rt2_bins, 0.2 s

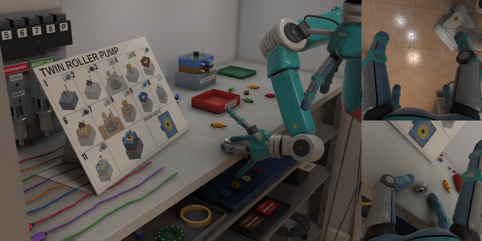R 479 -123 10, 67 -71 -20, -73 -69 0, 39, tips 0 -26 123, 94 0 110, 0 26 123, -96 0 109. L 418 280 265, 0 0 -100, 0 -100 0, 126, tips 0 73 123, 73 0 123, 0 -73 123, -73 0 123. Base. Camera 808 845 484, -18 -91 -37, -98 19 1

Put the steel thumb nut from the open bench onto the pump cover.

0 128 127 129 128 128 128 176 128 128 128 128 128 128 128 128 128 128 128 128 128 128 128 128 128 128 0 128 128 128 128 128 128 128 128 128 128 128 128 128 128 128
